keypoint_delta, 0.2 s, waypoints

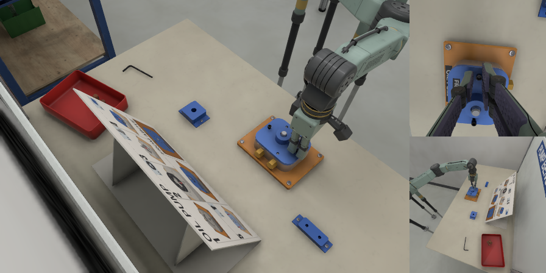R 225 691 449, 0 100 0, -69 0 -72, 13. Base. Camera 766, -1 82 57, 100 1 0

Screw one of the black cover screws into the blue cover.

R499500500486500509515500493
